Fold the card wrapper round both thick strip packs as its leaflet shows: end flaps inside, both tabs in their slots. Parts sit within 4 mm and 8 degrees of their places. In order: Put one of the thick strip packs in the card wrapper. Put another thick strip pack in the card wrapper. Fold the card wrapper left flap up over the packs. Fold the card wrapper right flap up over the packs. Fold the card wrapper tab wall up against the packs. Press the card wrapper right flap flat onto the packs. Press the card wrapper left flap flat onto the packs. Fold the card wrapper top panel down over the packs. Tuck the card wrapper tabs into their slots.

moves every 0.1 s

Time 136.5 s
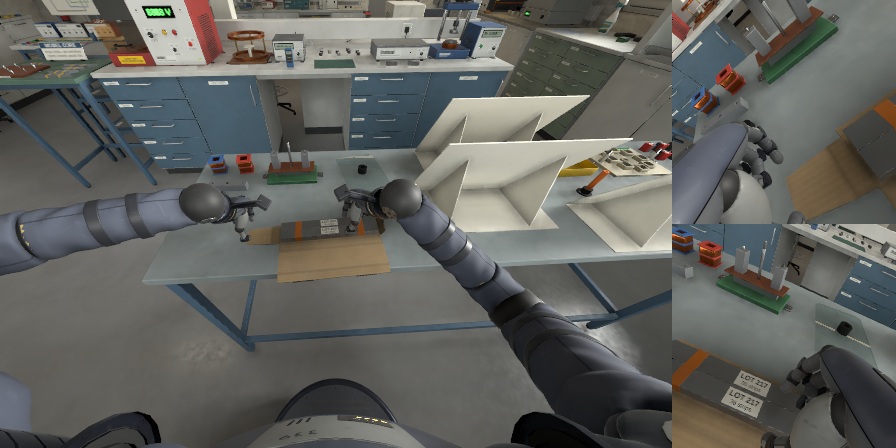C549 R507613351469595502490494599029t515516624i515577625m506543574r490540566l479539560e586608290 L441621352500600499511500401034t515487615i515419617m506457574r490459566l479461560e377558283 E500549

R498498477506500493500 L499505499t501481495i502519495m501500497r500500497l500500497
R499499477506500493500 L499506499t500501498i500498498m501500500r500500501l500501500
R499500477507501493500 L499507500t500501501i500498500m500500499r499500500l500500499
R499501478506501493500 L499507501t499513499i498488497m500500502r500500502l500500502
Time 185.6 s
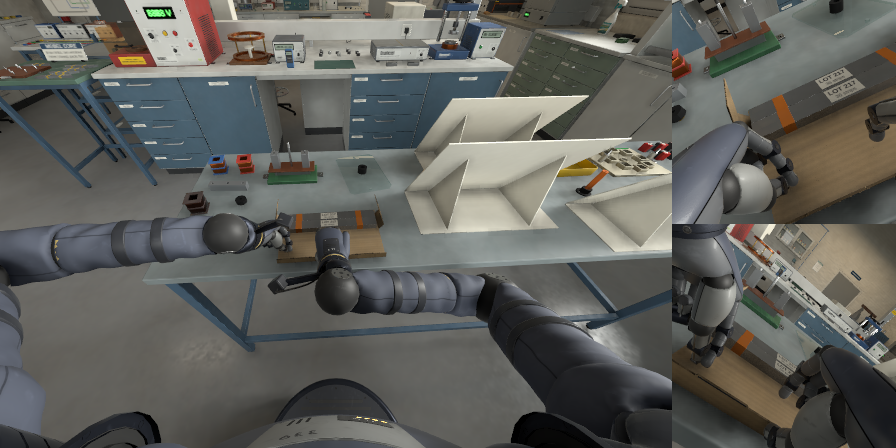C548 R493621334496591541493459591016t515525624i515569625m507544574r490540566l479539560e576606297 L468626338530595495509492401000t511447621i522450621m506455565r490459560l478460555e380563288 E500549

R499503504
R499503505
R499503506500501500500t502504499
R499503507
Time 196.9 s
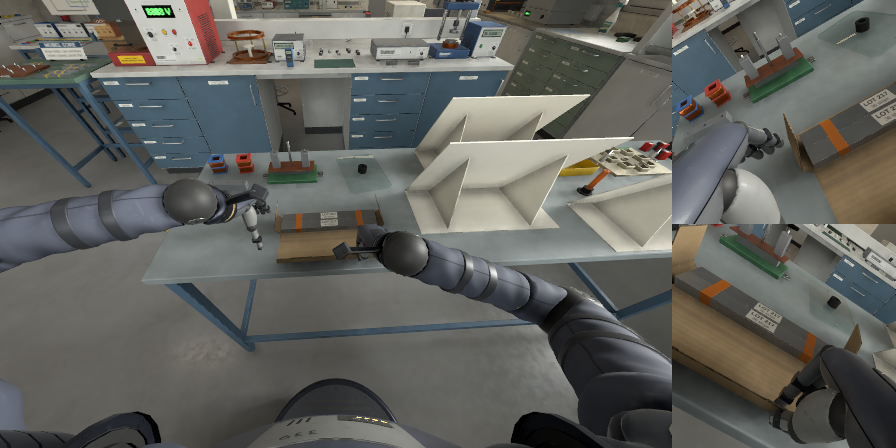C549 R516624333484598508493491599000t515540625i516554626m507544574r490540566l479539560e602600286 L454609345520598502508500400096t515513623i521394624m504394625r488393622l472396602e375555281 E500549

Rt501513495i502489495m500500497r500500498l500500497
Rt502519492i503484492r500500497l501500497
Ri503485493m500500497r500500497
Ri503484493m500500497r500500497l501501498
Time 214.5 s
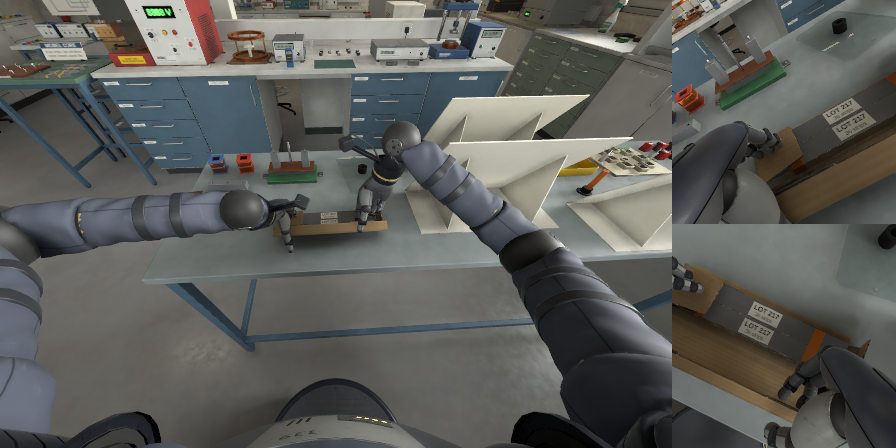C549 R515608345476577440494560580014t515526625i515567626m506543574r490540566l478539559e587584306 L470618349519598502507501400096t515513623i521394624m504394625r488393622l472396602e387559296 E500549

R503498503502500500500
R508494507504500500500 Lt501493502
R513492507507500500500
R517495504510500500500
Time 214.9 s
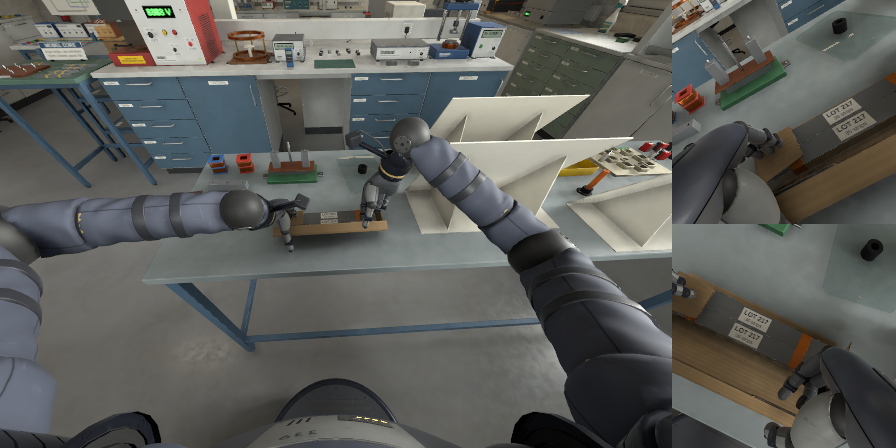C549 R518606347476580445494555583014t515526625i515567626m506543574r490540566l478539559e590583305 L470618349519598502507501400096t515511623i521394624m504394625r488393622l472396602e387559296 E500549

R520497502512499500500
R523497501513499499500
R524498501514499499500
R523499501515499499500
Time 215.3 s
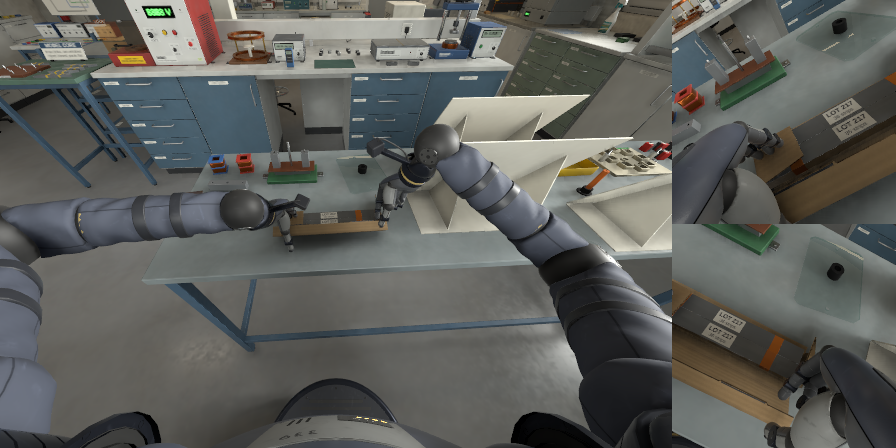C549 R529605348478591465493534594014t515526625i515567626m506543574r490540566l478539559e601584299 L470618349519598502507501400096t515510623i521394624m504394625r488393622l472396602e387559296 E500549

R521501501515499499500 Lt500496501m499500501
R518504503515500499500
R516507506514500500500 Lm499499500
R514510507513500500500
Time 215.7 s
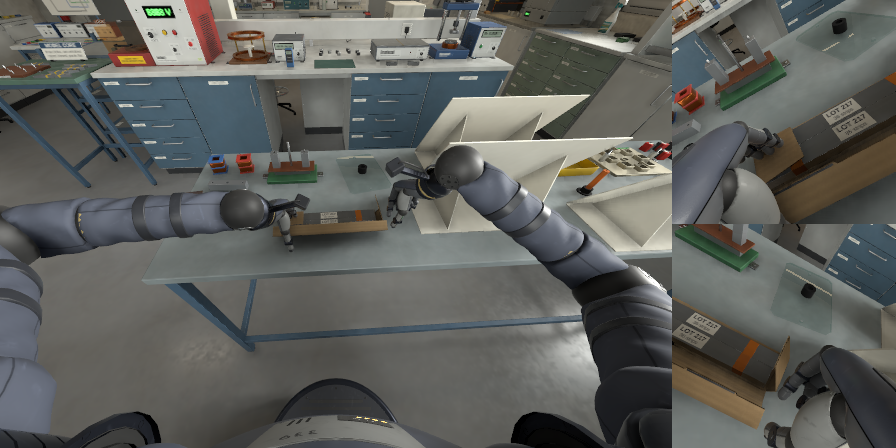C549 R537607350479597487493512599014t515526625i515567626m506543574r490540566l478539559e611585290 L470618349519598502507501400096t515510623i521394624m503394626r488393622l472396602e387559296 E500549

R511511505511500499500 Lt500496500m500499500
R508510504509500499500
R505506503506500500500 Lt500498500
R502502501503500500500 Lt500497501
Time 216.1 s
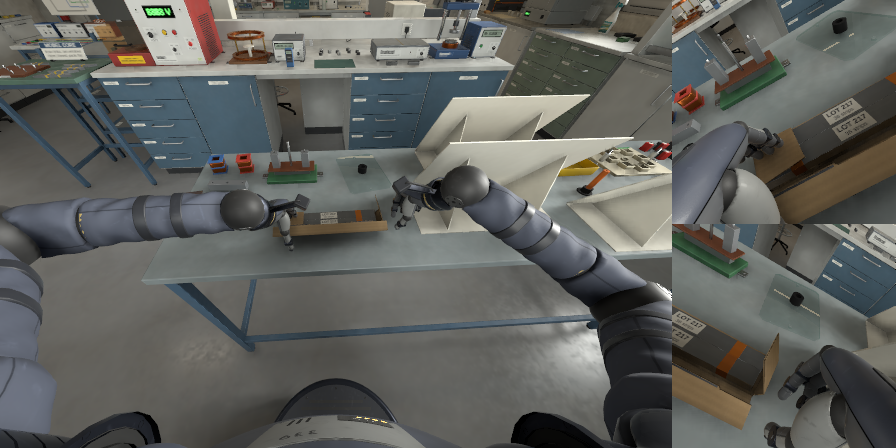C549 R540610352480598498493500600014t515526625i515567626m506543574r490540566l478539559e615587283 L470618349519598502508501400096t515508623i521394624m504393626r488393622l472396602e387559296 E500549

Lt500498501
Lm501500499
hold
Lt500498500
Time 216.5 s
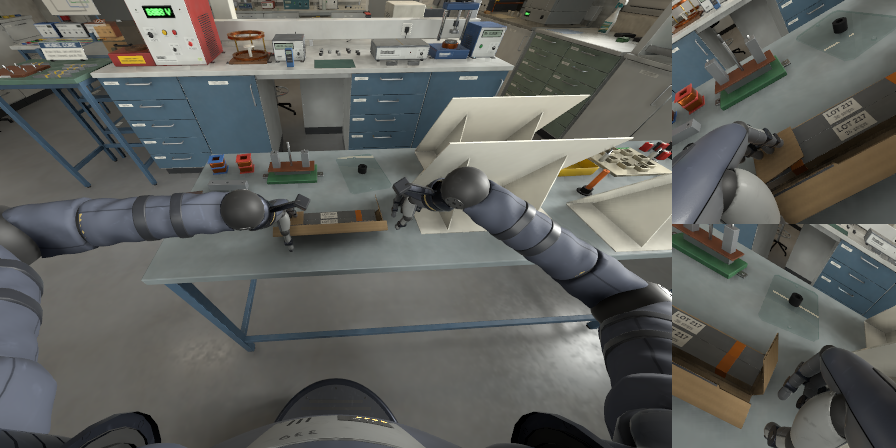C549 R540610352480598499493500600014t515526625i515567626m506543574r490540566l478539559e615587283 L470618349519598502508501400096t516509623i521394624m504393625r488393622l472396602e387559296 E500549

hold
Lt500497501m500501500
Lt500497501
Lt500497501m500501501
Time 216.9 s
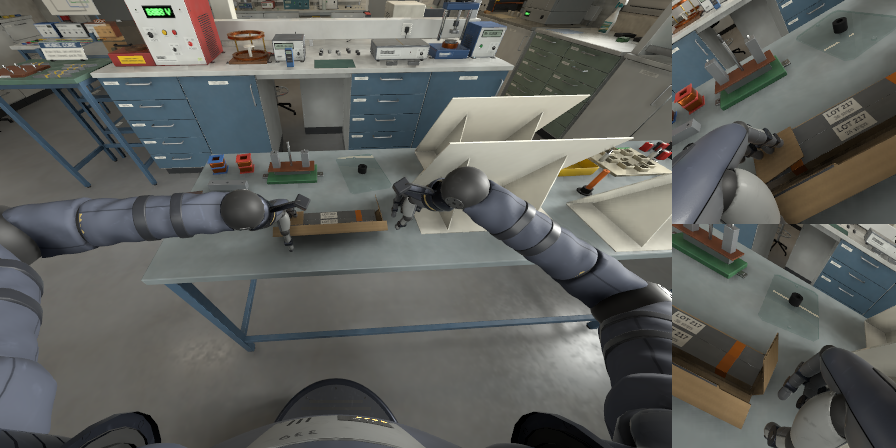C549 R540610352480598499493500600014t515526625i515567626m506543574r490540566l478539559e615587283 L470618349519598502508501400096t516509623i521394624m504393625r488393622l472396602e387559296 E500549

Lt500498501
Lt500498501
hold
Lt500497500m499501500
Lt500497500
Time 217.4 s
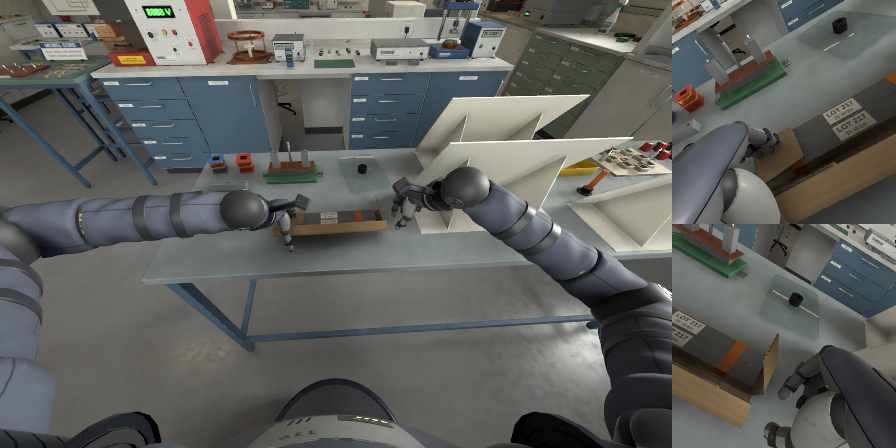C549 R540610352480598499493500600014t515526625i515567626m506543574r490540566l478539559e615587283 L470618349519598502508501400096t515510623i521394624m504394625r488393622l472396602e387559296 E500549

Lt500497500
Lt500498500
hold
hold
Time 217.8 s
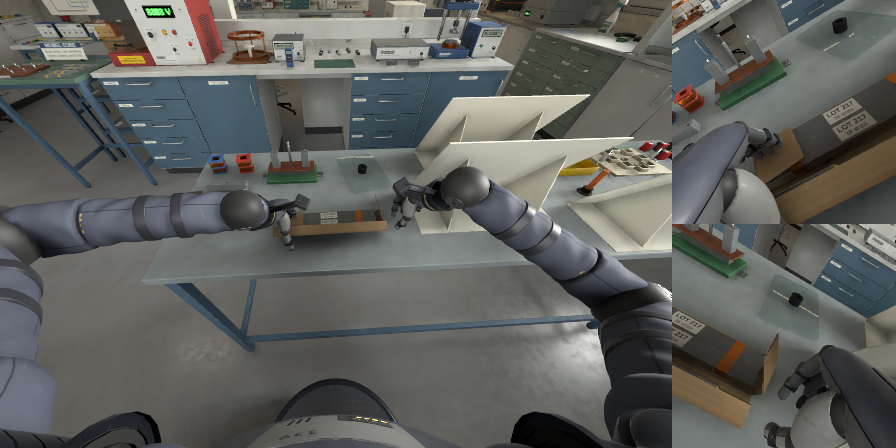C549 R540610352480598499493500600014t515526625i515567626m506543574r490540566l478539559e615587283 L470618349519598502508501400096t516508623i521394624m504394625r488393622l472396602e387559296 E500549

hold
Lm500499500
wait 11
Lm501499500
hold
hold
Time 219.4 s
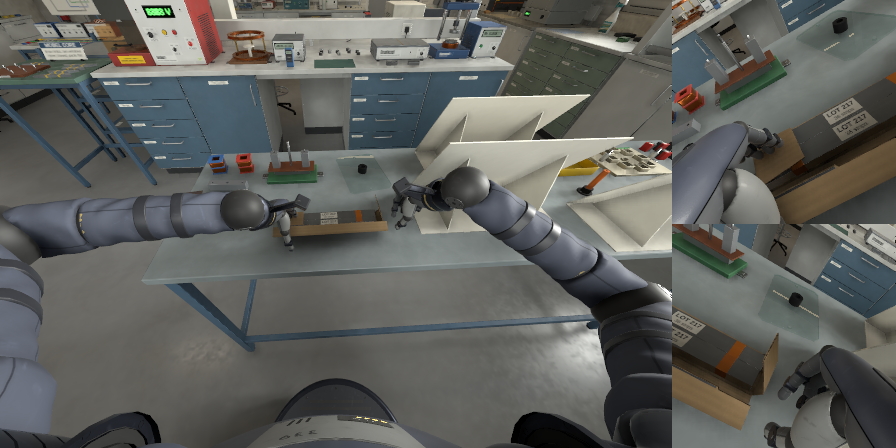C549 R540610352480598499493500600014t515526625i515567626m506543574r490540566l478539559e615587283 L470618349519598502508501400096t516509623i521394624m505393625r488393622l472396602e387559296 E500549

hold
hold
Lt499499501
Lm499500500
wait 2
Lt500497500m500501500
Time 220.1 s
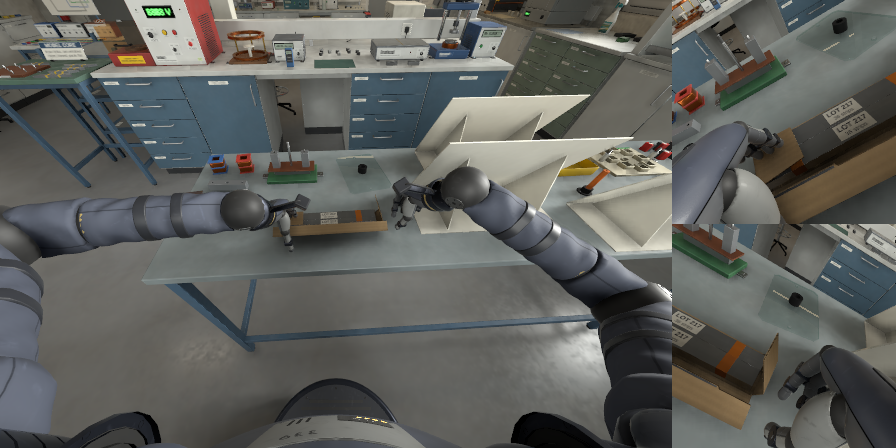C549 R540610352480598499493500600014t515526625i515567626m506543574r490540566l478539559e615587283 L470618349519598502508501400096t515510623i521394624m504393625r488393622l472396602e387559296 E500549

Rt500499500i500503500m500500501 Lm500501500
Rt500490502i500512502m500500512r500499505l500500501
Rt500476501i500526501m498515536r499500526l502496514
Rt500468499i504531499m497547548r496531552l499512540
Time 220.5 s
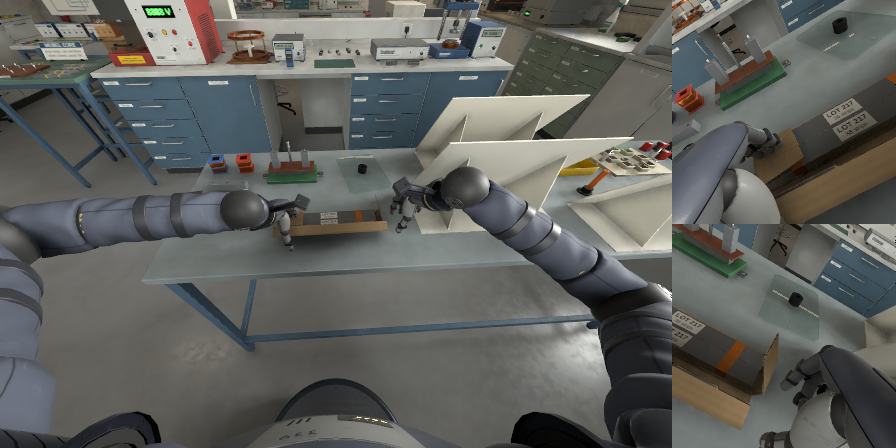C549 R540610352480598499493500600031t515516626i515580627m506544589r490538574l479538563e615587283 L470618349519598502508501400096t515509623i521394624m504393625r488393622l472396602e387559296 E500549

Rt500472497i505524497m496559536r497556549l493546547
Ri505514497m500547514r498564527l492566526 Lm500501500
Rm501522501r501534506l492553502
Rm501508499r501515498l499523494
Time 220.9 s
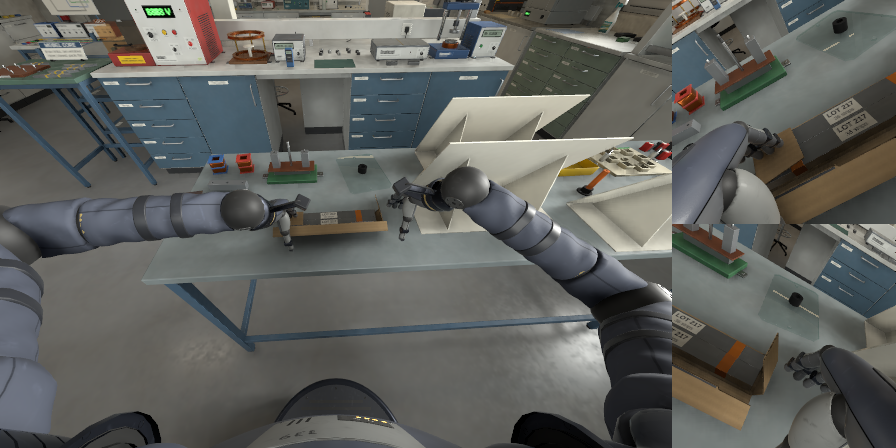C549 R540610352480598499493500600096t515489623i521606624m504604625r488600623l471600604e615587283 L470618349519598502508501400096t515509623i521394624m504393625r488393622l472396602e387559296 E500549

Rr500507499l500508497
Rm500502500
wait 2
Rl500502499
hold
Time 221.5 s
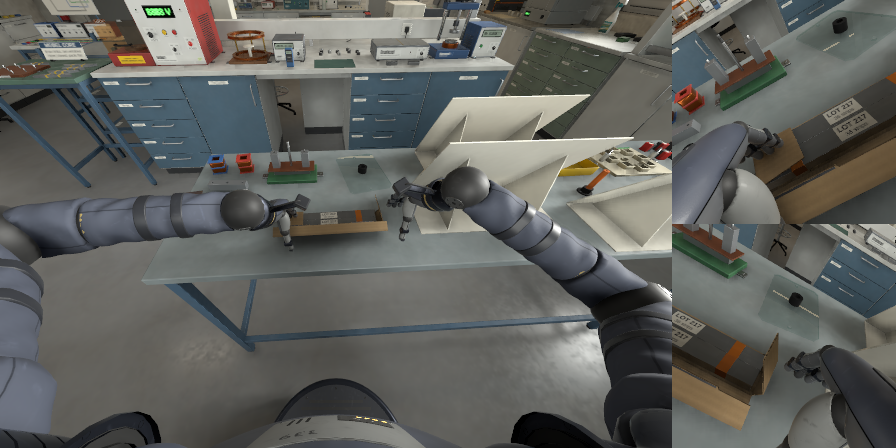C549 R540610352480598499493500600096t515488623i521606624m504607625r487607622l472603603e615587283 L470618349519598502508501400096t515509623i521394624m504393625r488393622l472396602e387559296 E500549

hold
hold
Lm499501501
R498500500
R495500499
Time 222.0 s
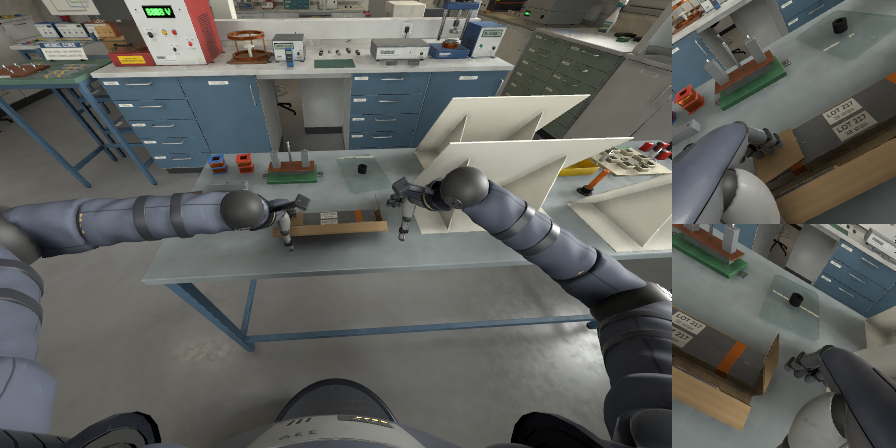C549 R540610352480598499493500600096t515488623i521606624m504607625r487607622l472604602e615587283 L470618349519598502508501400096t515509623i521394624m504394626r488393622l472396602e387559296 E500549

R493500499
R491500499 Lm500501500
R490500499
R489500499
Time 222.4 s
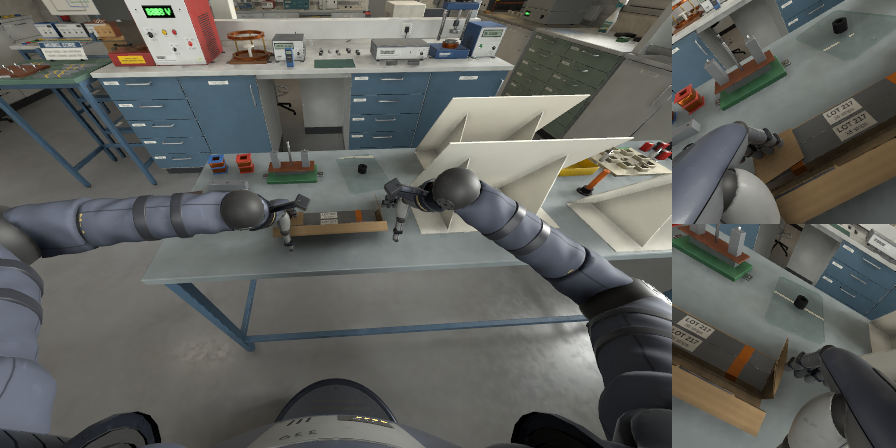C549 R536610351480598499493500600096t515488623i521606624m504607625r487607622l472604602e613588285 L470618349519598502508501400096t515509623i521394624m504394626r488393622l472396602e387559296 E500549

R488501498
R487502498
R487503500 Lt500499501
R487504501
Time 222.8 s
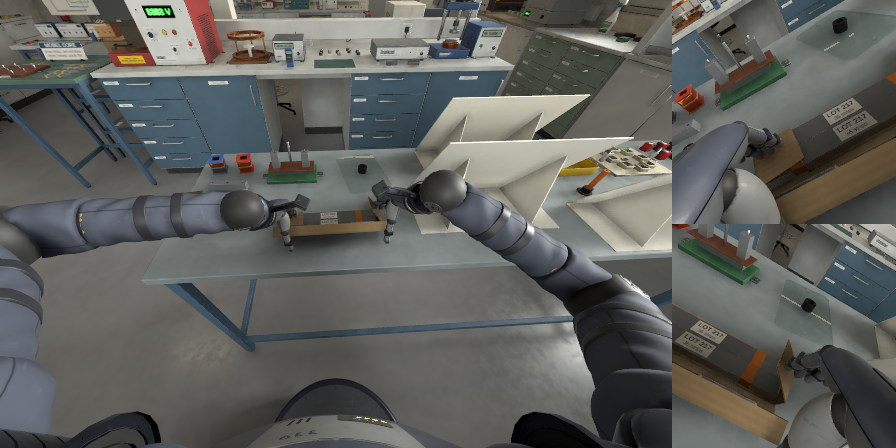C549 R530611350480598499493500600096t515488623i521606624m504607625r487607622l472604602e609590288 L470618349519598502508501400096t515510623i521394624m504394626r488393622l472396602e387559296 E500549

R488505500
R489507500 Lm501501499
R491509501
R492509502e496502502
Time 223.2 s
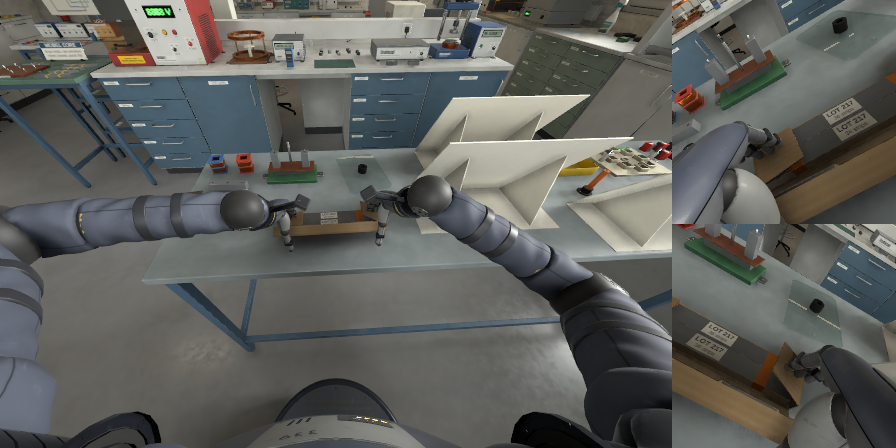C549 R526614351480598499493500600096t515488623i521606624m504607625r487607622l472604602e606592290 L470618349519598502508501400096t515510623i521394624m504394625r488393622l472396602e387559296 E500549

R494509502
R496509503
R498508504 Lm500499501
R499506504
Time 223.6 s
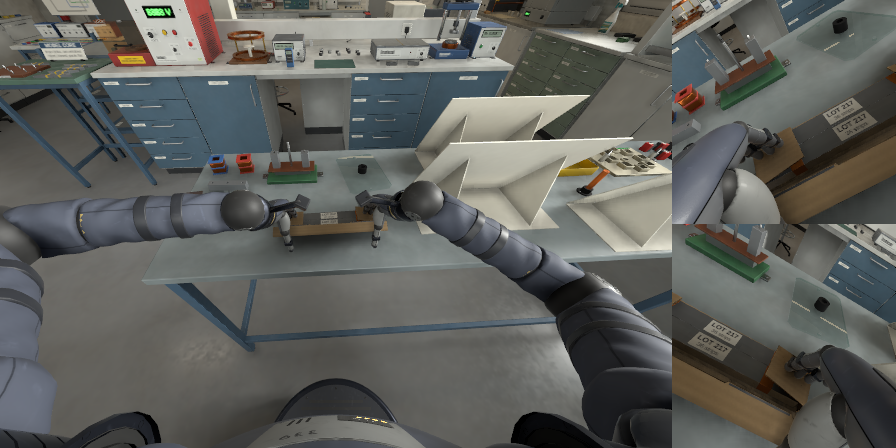C549 R524618352480598499493500600096t515488623i521606624m504607625r487607622l472604602e604593290 L470619349519598502508501400096t515510623i521394624m505394625r488393622l472396602e387559296 E500549

R499505503 Lt500497501
Lm499500500
hold
Lt500496501m499500500
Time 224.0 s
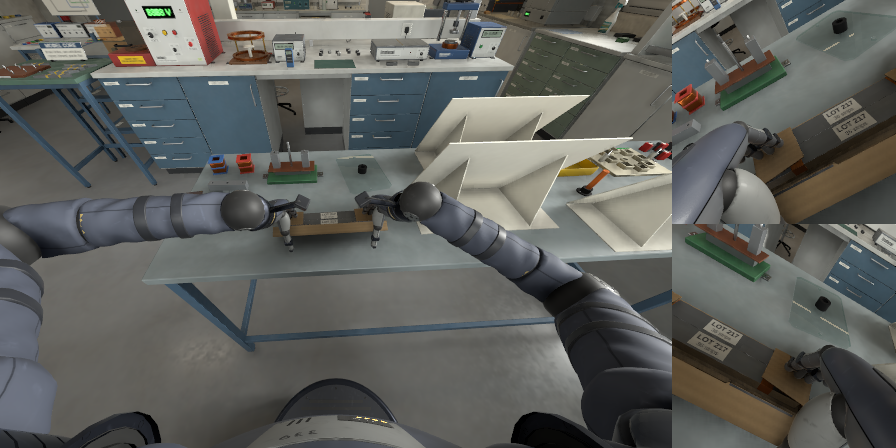C549 R524618352480598499493500600096t515487623i521606624m504607625r487607622l472604602e604594290 L470619349519598502508501400096t515510623i521394624m504394625r488393622l472396602e387559296 E500549

Rt501500500m500499500 Lt500497501
Lt500498500
hold
R500501501t500501500 Lt500497500
Lt500497501
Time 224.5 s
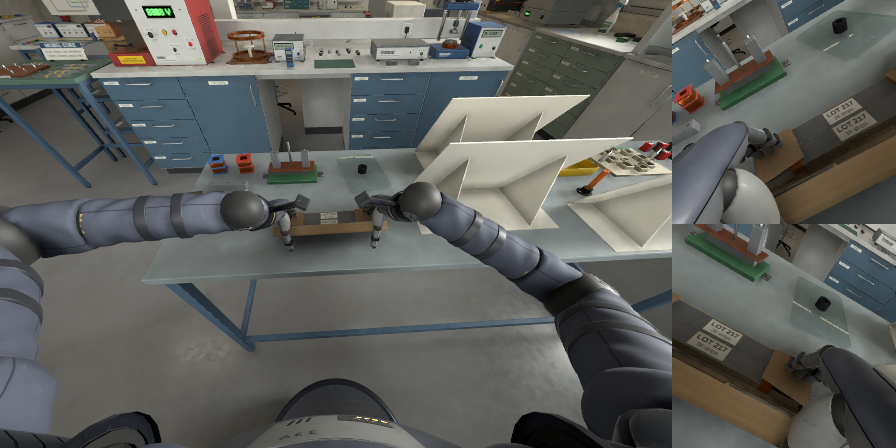C549 R524619352480598499493500600096t515487623i521606624m504606625r487607622l472604602e604594290 L470619349519598502508501400096t516508623i521394624m504394625r488393622l472396602e387559296 E500549

hold
hold
Rm500500501 Lt500498500
Rt500499500
hold
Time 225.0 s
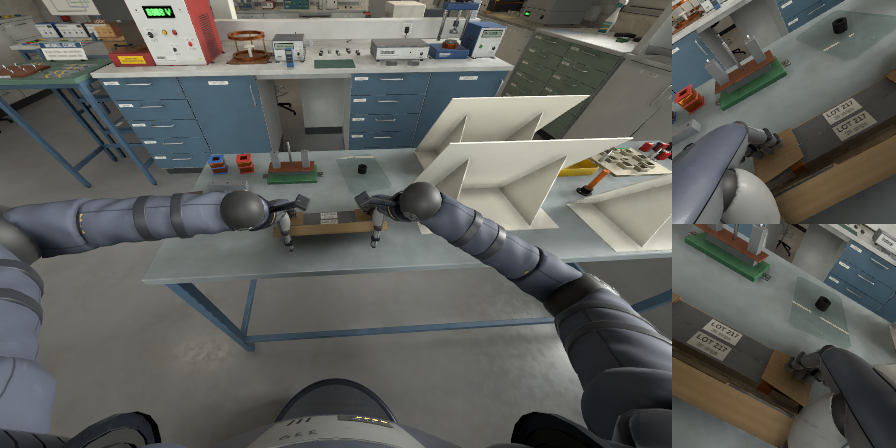C549 R524619353480598499493500600096t515488623i521606624m504606626r487607622l472604602e604594290 L470619349519598502508501400096t516508623i521394624m504394625r488393622l472396602e387559296 E500549

Rm500501500 Lt500498501
hold
Rt500501500 Lt500499501
Lm501500500
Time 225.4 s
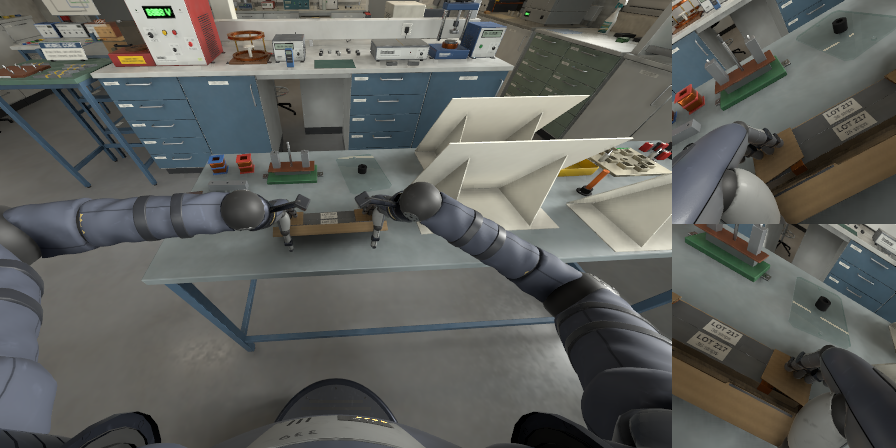C549 R524619353480598499493500600096t515487623i521606624m504606626r487607622l472604602e604594290 L470619349519598502508501400096t515509623i521394624m504393625r488393622l472396602e387559296 E500549

Rt500501500
hold
Rm500501499
hold
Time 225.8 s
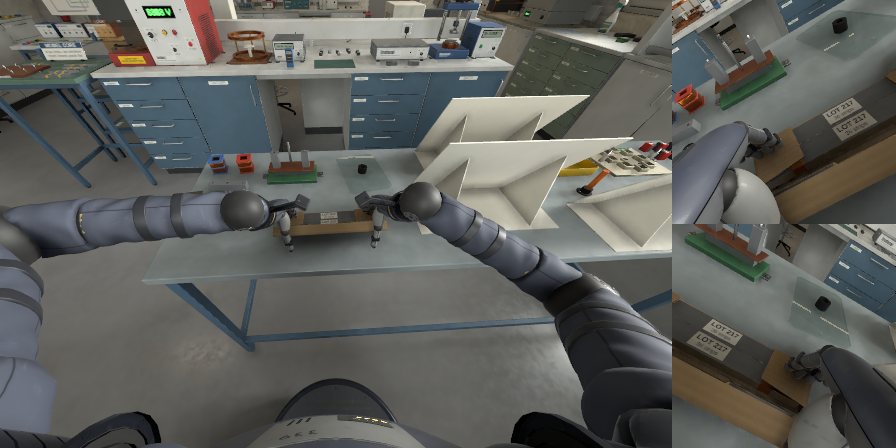C549 R524619353480598499493500600096t515488623i521606624m504606626r487607622l472604602e604594290 L470619349519598502508501400096t516510623i521394624m504393625r488393622l472396602e387559296 E500549

hold
hold
hold
Lm499500500
hold
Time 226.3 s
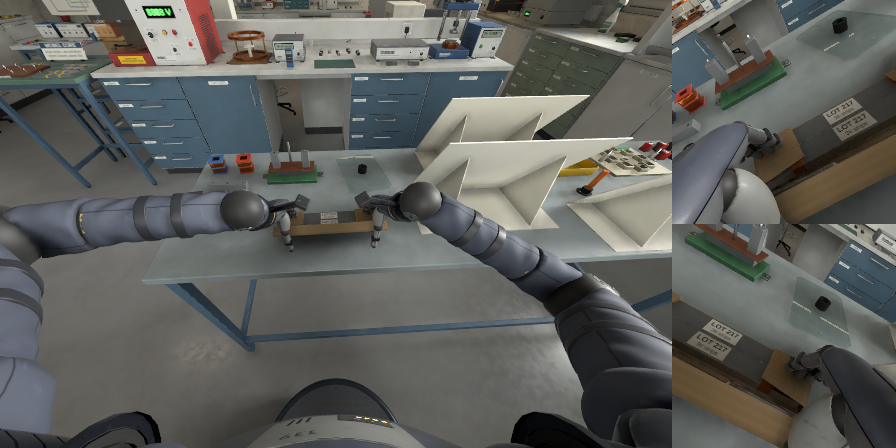C549 R524619353480598499493500600096t515488623i521606624m504607625r487607622l472604602e604594290 L470619349519598502508501400096t516510623i521394624m504393625r488393622l472396602e387559296 E500549

hold
Rm500499500
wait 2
Rm500499501
hold
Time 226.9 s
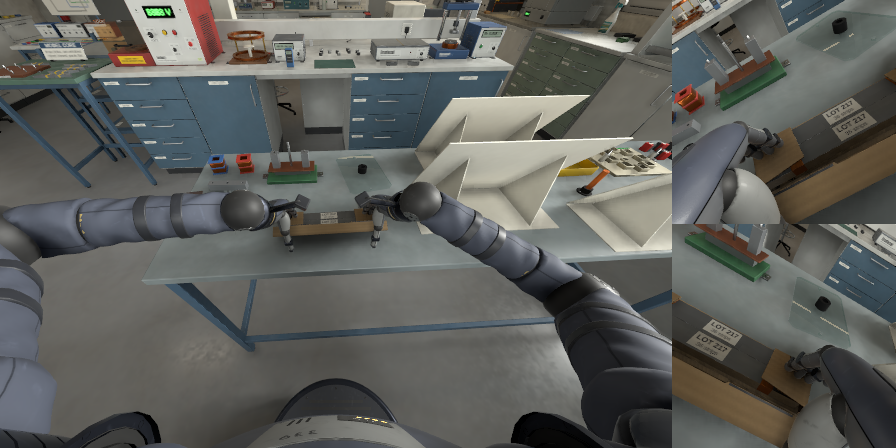C549 R524619353480598499493500600096t515488623i521606624m504607625r487607622l472604602e604594290 L470618349519598502507501400096t516510623i521394624m504393625r488393622l472396602e387559296 E500549

hold
R500499505496500500500t500504501i500497501m500498500r500498500l500499501 L498500504496500500500t500494502i500503501m500502500r500502500l500501501
R499497508492500499500t500509502i500491502m500495500r500495500l500497502 L498498508492500499500t499495502i500509501m500505500r500505500l500503502
R499497509491500499500 L499498509491500499500t499496501
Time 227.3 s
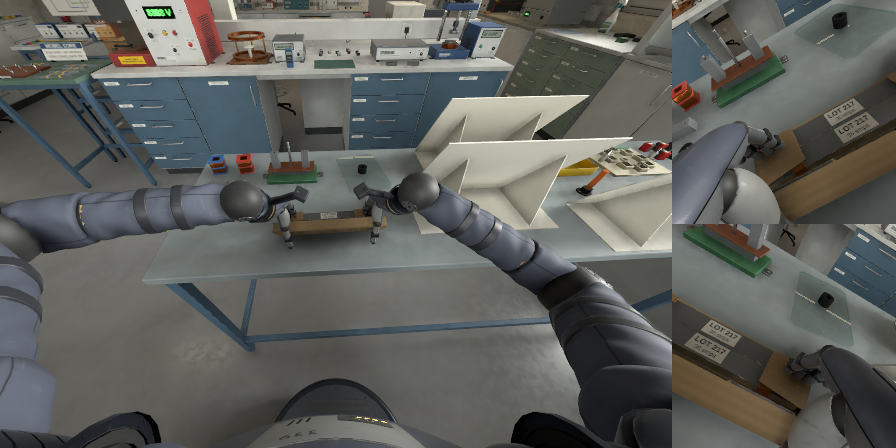C548 R524618354481598493493505600096t515492624i521602625m504604625r487605622l472603603e602593293 L470618350519598497507495400096t516509624i521398625m504396625r488395622l472397603e387558297 E500549

R498498509491500499500i500494500m500495500r500496499l500497501 L499499509491500499500t499498501m500505500r500505500
R499497509491500500500t500501500m500495500r500496499l501497502 L499499509491500499500m500505500r500505500l500503502
R499497508492500500500i500502500m499500500r500495500l501496502 L499498508491500499500t499498500i500501500m501500500r500506500l500505502
R500498505495500499500t500511501i500497501m500499500r500494500l500496502 Lt500485502i500507501m500501500r500507500l500506503
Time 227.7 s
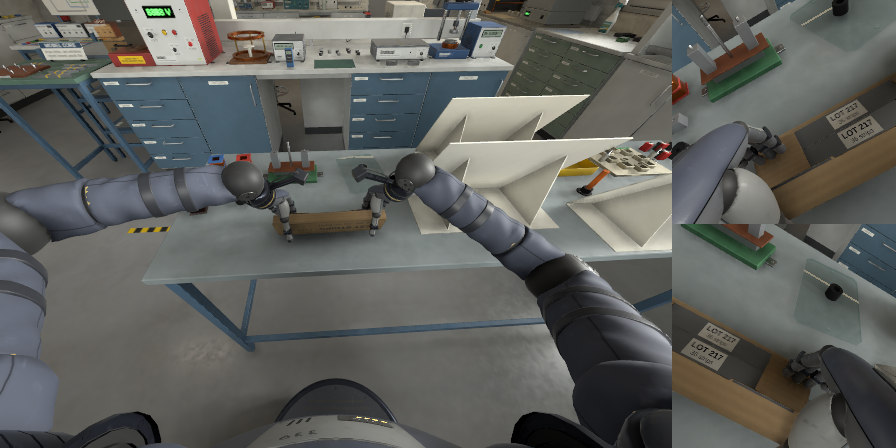C549 R523616357481596480493519598087t515496624i521598626m504598625r488598621l472598605e598590297 L470616353521596483507481402090t515508624i521404625m504401625r488403622l472403606e390556298 E500549

Rt500521502i500491502m500497501 Lt500474503i500512501m500504500
Rt500520501i500490501r500498500 Lt500473502i500513501m500505500
Rt500512500m500496500r500497500l500498501 Lt500486502i500506501m500503501
Rt500499499i500500499r500501500l501500500 L500501501t500497499i500503500m500504500r500505500l500504502
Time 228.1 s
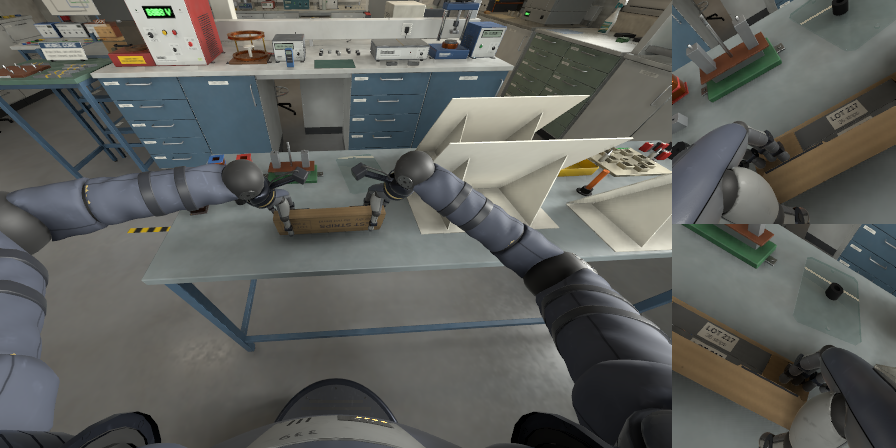C549 R524616357482596479493520598060t516516626i521588627m504595626r488594621l472595607e597589298 L470616353521596483507481402058t515484627i521416627m504405626r488407622l472406607e390556299 E500549

Rt499482498i500508498m500501499r500503500l500502499 L500501501499500500500t500506498i500499499m500502500l500505502
Rt499482499 Lt500508498i500497499m500501500
Rt500487499i500506499m500503500 Li500499499m500502500r500505500l500505501
Rl501500500 Lt500502499i500501500m500504500r500506500l500506500
